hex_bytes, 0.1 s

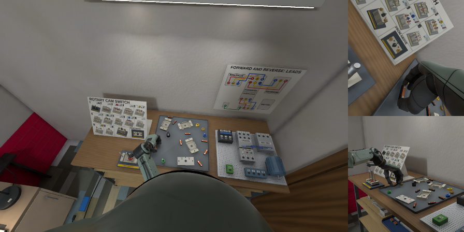R -132 931 446, 29 96 6, -6 -4 100, 37, tips 19 26 149, 27 84 150, 5 81 149, -16 77 145. Base. Camera 953, 0 79 61, 100 0 0

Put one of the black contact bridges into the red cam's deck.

7F38027D3800800800CED800800800800800800800800800800800800800800800
